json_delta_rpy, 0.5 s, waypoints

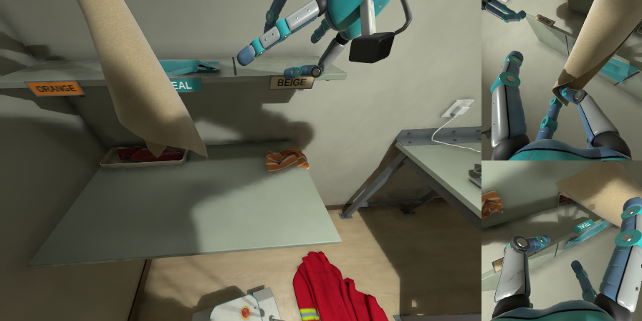R 418 -155 1220, 62 41 -67, 56 36 74, 50, tips 0 -32 123, 96 0 108, 0 31 123, -96 0 108. L 467 81 1344, 58 -67 -47, -31 36 -88, 0, tips 0 4 125, 75 0 122, 0 -5 127, -75 0 122. Base. Head -15 45. Camera 154 -21 1275, 68 -18 -71, -26 -97 0

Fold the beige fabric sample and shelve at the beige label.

{"right": {"position": {"x": -1.2, "y": -0.8, "z": 0.7}, "thumb": {"thumb_x": 0.0, "thumb_y": -0.3, "thumb_z": 0.0}, "index": {"index_x": -0.2, "index_y": 0.0, "index_z": 0.8}, "middle": {"middle_x": 0.0, "middle_y": 0.1, "middle_z": -0.1}, "ring": {"ring_x": 0.4, "ring_y": 0.0, "ring_z": 0.2}}, "left": {"position": {"x": -0.7, "y": -1.7, "z": 0.3}, "thumb": {"thumb_x": 0.0, "thumb_y": -32.3, "thumb_z": -27.7}, "index": {"index_x": 0.8, "index_y": 0.0, "index_z": -0.5}, "middle": {"middle_x": 0.0, "middle_y": 48.7, "middle_z": -45.4}, "ring": {"ring_x": -0.1, "ring_y": 0.0, "ring_z": -0.1}}, "base": {"forward": 0.3, "left": 6.4, "turn_left": -8.2}}
